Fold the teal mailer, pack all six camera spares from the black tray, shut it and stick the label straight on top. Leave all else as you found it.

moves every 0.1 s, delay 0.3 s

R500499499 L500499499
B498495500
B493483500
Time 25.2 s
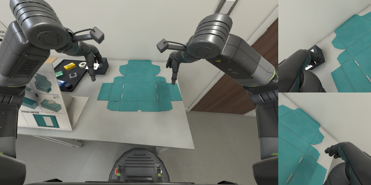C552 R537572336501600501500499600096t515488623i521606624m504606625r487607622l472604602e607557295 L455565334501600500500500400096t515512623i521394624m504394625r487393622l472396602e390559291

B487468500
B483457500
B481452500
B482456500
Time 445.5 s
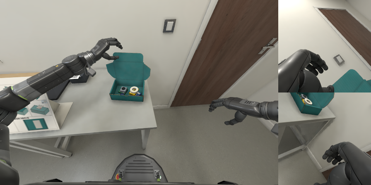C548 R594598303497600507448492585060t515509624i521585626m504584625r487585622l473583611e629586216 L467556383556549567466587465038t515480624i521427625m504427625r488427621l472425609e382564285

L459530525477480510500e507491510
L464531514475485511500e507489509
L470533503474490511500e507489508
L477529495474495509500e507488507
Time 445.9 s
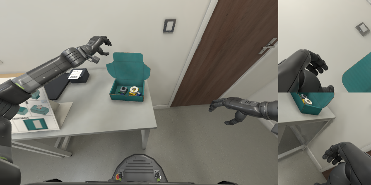C548 R594598303497600507448492585060t515509624i521585626m504584625r487585622l473583611e629585216 L450563399530565570476576440038t515480624i521427625m504427625r488427621l472425609e384561288

L482524488474499508500e506488507
L486517485476503506500e505487506
L488507484480506503500e503486504
L489499484483508501500e502485502
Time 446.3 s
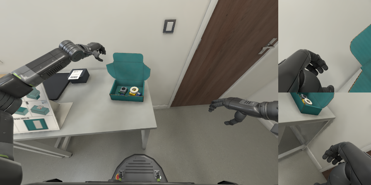C548 R594599303497600507448492585060t515509624i521585626m504584625r487585622l473583611e629586215 L437577401510588546479547414038t515480624i521427625m504427625r488427621l472425609e387557292

L491496484485509500500e502487502
L494492485488509498500e502488502
L496490485490509497500e501489501
L498487486492509496500e501489501
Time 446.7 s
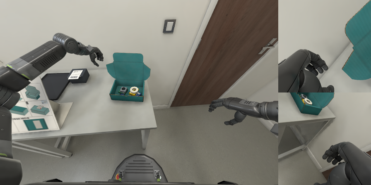C548 R594598303497600507448492585060t515509624i521585626m504584625r487585622l473583611e629586216 L432582393508599515469517406038t515480624i521427625m504427625r488427621l472425609e388550293

L498489487493509496500e501491501
L499489490495509496500e501492500
L500490492496507497500e502493501
L500491493497506498500e501495499
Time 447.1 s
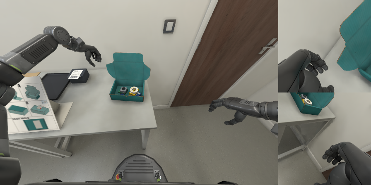C548 R594598303497600507448492585060t515509624i521585626m504584625r487585622l473583611e629585215 L431578387512599502459507409038t515480624i521427625m504427625r488427621l472425609e388547293

L501492495499504498500e501496501
L500497497499502499500
L500498499
hold
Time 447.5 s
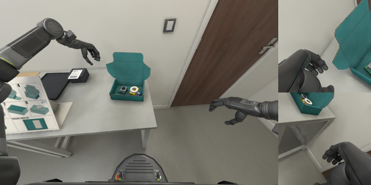C548 R594598303497600507448492585060t515509624i521585626m504584625r487585622l473583611e629585215 L431573383516599495449504414038t515480624i521427625m504427625r488427621l472425609e389543293

hold
hold
hold
L499499499
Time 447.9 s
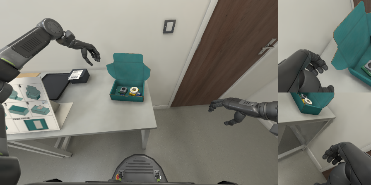C548 R594599303497600507448492585060t515509624i521585626m504584625r487585622l473583611e629586215 L431574382517598494448504414038t515480624i521427625m504427625r488427621l472425609e389544294

L499498498
hold
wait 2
R498496509501499506500
R496493519501497512500
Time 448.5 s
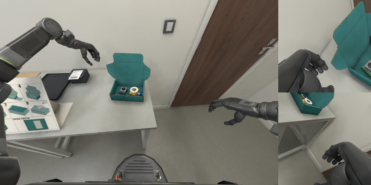C548 R594599303497600507448492585060t515509624i521585626m504584625r487585622l473583611e629586215 L431574382517598494448504414038t515480624i521427625m504427625r488427621l472425609e389544293

R494491527502496516500
R492490530502496517500t500502500i500498500m500498500r500498500l499505498
R489489533503496519500t500504500i500499500m500499500l499502498
R487487534503496520500t500509500i500497500m500498500
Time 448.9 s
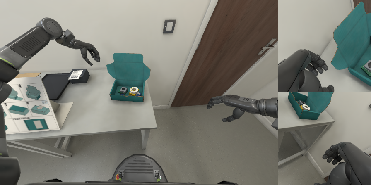C548 R592597310484598508447485583060t515509624i521585626m504584625r487585622l473583611e631584220 L431574382517598494448504414038t515480624i521427625m504427625r488427621l472425609e389544293

R485487535503497520500t500501500i500499500m500499500l500501499
R483486536502497519500t500499500i500498500m500498500r500498500l500501500e509482529
R482487536502497518500l500498500
R482487535502498516500t500499500l500498500
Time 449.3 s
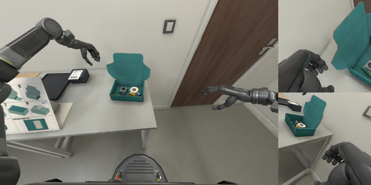C548 R587593321461592509448470580052t515515625i521582626m504583625r488583622l473585609e633581227 L431574382517598494448504414038t515480624i521427625m504427625r488427621l472425609e389544293

R481485534503498515500
R478485532503498513500
R476485530502498510500
R475485528501499507500t500502500i500498500m500498500r500498500l500498500
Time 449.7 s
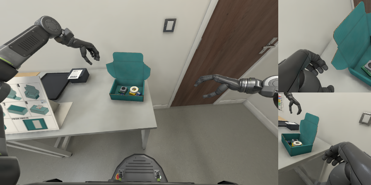C548 R579586337439579509454456577053t515513624i521581626m504581625r488582622l473584609e635575242 L431573382517598494448504414038t515480624i521427625m504427625r488427621l472425609e389544293

R475484524t500503500m500499500
R473484520500502500500t500501500m500498500l500499500
R469483516499504498500t500504500i500498500l500499500
R463483513498505496500t500499500i500499500
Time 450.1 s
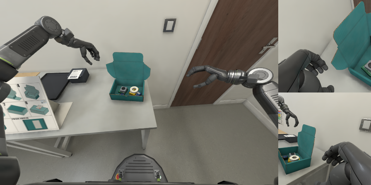C548 R569580348431572508457450575051t515514625i521580626m504580625r488580622l473582609e629583257 L431573382517598494448503414038t515480624i521427625m504427625r488427621l472425609e389544293

R459482511497506495500t500499500
R455480510497508494500
R452480509496510493500
R450480507495510493500t500502500i500499500m500498500r500498500l500499500
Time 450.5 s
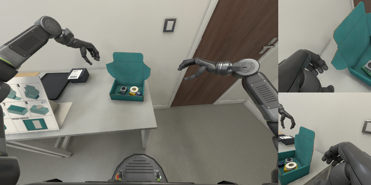C548 R555574354435575509459455579049t515515625i521579626m504579625r488580622l472581609e625580268 L431573382517598494448504414038t515480624i521427625m504427625r488427621l472425609e389544293

R448480506495511492500t500505500i500497500m500499500
R446481506495512491500t500502500i500499500m500499500
R446481507495513490500l500499500
R448482507495513490500
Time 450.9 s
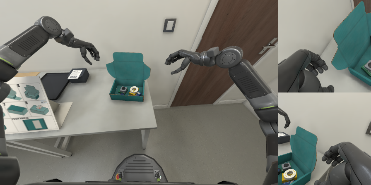C548 R536567358444582512466464587046t515516625i521577626m504578625r488578622l472580609e618575282 L431573382517598494448504414038t515480624i521427625m504427625r488427621l472425609e389544293

R449483508495513490500
R451484509496513490500
R455486511496513489500
R458487512497513489500t500501500i500498500m500498500r500498500l500498500 Lt500502500i500497500m500497500r500497500l500497500
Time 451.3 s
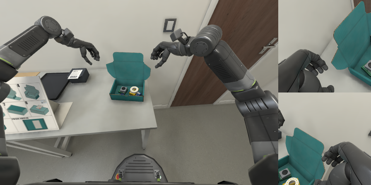C548 R515560361458590514478475594046t515517625i521577626m504577625r488578622l472580609e601566301 L431573381517598494448504414038t515480624i521427625m504427625r488427621l472425609e389544292

R463489515498512490500t500504500i500497500m500499500 L503499501499501500500t500508500i500491500m500492500r500491500l500492500
R469491517499511490500t500501500i500499500m500499500l500499500 L506500503499501501500t500502500i500498500m500498500r500497500l500498500
R477494522500510490500e457474509 L509501505498501501500t500506500i500495500m500495500r500495500l500495500
R481497527501509490500e459476505 L509501506498500502500t500502500i500499500m500498500r500499500l500498500
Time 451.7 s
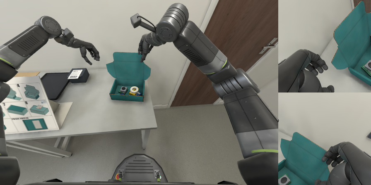C548 R500556366473595516490481598044t515517625i521576626m504576625r488577622l472579609e584557311 L431573381517598494448504414041t515481624i521425625m504425625r488425621l472423609e389544292

R483501537503508490500 L509502506497501502500t500508500i500492500m500492500r500493500l500492500
R483505544505508489500 L509503505498501502500t500501500i500499500m500499500r500499500l500497500
R486509542506507490500e456486499 L508506504498501501500t500506500i500494500m500495500r500494500l500495500
R491510532505505492500t500502500i500497500m500498500r500497500l500498500e467487497 L506505503499500501500t500509500i500491500m500491500r500491500l500494498
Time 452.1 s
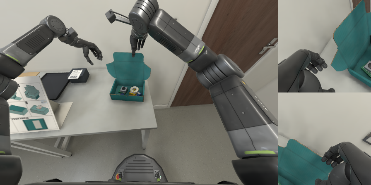C548 R490556378490598518501482598043t515518625i521576626m504576625r488576622l472578609e562545315 L434574384515598490447500415054t515488624i521419626m504418625r488418621l472415609e394543297

R497511518m500499500l500497500e485492498 L505507500t500515500i500485500m500485500r500485500l500490496
R500514506502501499500t501508499i500495499m500498500e497496499 L506510498t500516500i500485500m500483501r500483500l500489495
R503522500t500501500i500498500m500499500e505502501 L505519496t500514498i500489499m500486500r500490500l500489495
R502521498t500505499i500496499m500498499e506504501 L504519496i500493499r500493500
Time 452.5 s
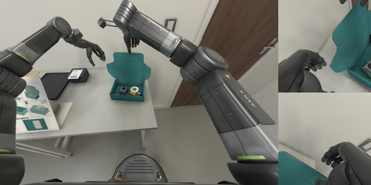C548 R486559391503597524506476597041t515519625i521574626m504575625r488575622l472577609e550540314 L436577386514598488447497415070t515495624i521410626m504411625r488410622l472409609e397544299

R502523498t500498500i500501500m500498500 L503522495t500504499i500497499r500496500l499494497
R500517498 L502516496l499496498
R501511498 L502509497
hold
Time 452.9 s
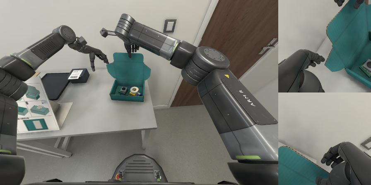C548 R486567392503597525507475597033t515524624i521570625m504573625r488573622l472575609e550540314 L437584385514598488447497415096t515511623i521396625m504394625r488395622l473399604e396546298

L502499498
hold
hold
hold
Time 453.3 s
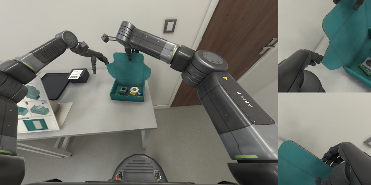C548 R486571392503597525507475597036t515521624i521572625m504572625r488573622l472575609e552543315 L438588384514598488447497415096t515513623i521394624m504394625r488393622l472396602e395549297

hold
R502498497 L502498498
hold
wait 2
Rt500501500i500499500m500498500r500498500l500499500
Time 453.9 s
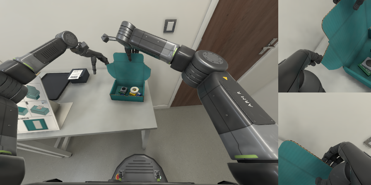C548 R487571391503597525507475597036t515521624i521572625m504572625r488573622l472575609e552543315 L438588384514598488447497415096t515513623i521394624m504394625r488393622l472396602e394549297

Rt500504500i500496500m500495500r500494500l500495500
hold
Rt500504500i500496500m500495500r500494500l500495500
Rt500503500i500496500m500495500r500494500l500495500
Rt500503500i500496500m500495500r500494500l500495500
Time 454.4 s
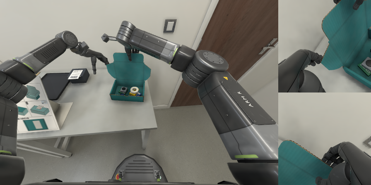C548 R487571391503597525507475597029t515524624i521569625m504568625r488568622l472571609e552543315 L438588384514598488447497415096t515513623i521394624m504394625r488393622l472396602e394549297

Rt500503500i500496500m500495500r500494500l500494500
Rt499503500i500496500m500495500r500494500l500494500
Rt499504500i500496500m500495500r500494500l501494500
Rt500504500i500496500m500495500r500494500l501494500
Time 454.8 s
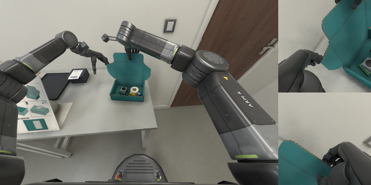C548 R486571391503597525507475597022t516527624i521565625m504563625r488562622l472566609e552543315 L438588384514598488447497415096t515513623i521394624m504394625r488393622l472396602e394549297

Rt500504500i500495500m500495500r500494499l500494500
Rt500504500i500495500m500495500l500494500
Rt500504500i500495500m500495500r500497500
Rt500504500i500495500
